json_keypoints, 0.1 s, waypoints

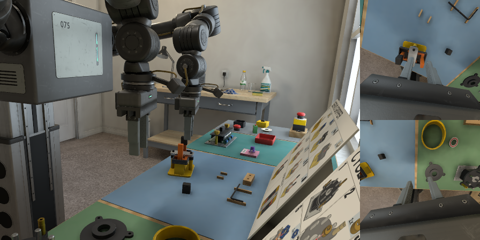R 420 -198 180, 0 0 -100, 11 -99 0, 40. L 454 83 135, 0 0 -100, 13 -99 0, 32. Base. Camera 654 -676 361, -28 93 -23, 95 30 4
{"right": {"points": [419.6, -198.3, 300.0, 416.8, -168.5, 180.0, 423.1, -227.7, 179.9]}, "left": {"points": [453.6, 83.0, 254.9, 457.0, 57.0, 134.9, 450.1, 108.9, 134.9]}, "base": [0.0, 0.0, 0.000]}

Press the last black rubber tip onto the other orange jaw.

{"right": {"points": [419.2, -197.7, 300.2, 416.3, -167.6, 180.2, 422.7, -227.3, 180.1]}, "left": {"points": [473.3, 39.9, 250.0, 476.9, 13.6, 130.0, 470.0, 66.1, 129.9]}, "base": [0.6, 0.0, -0.001]}
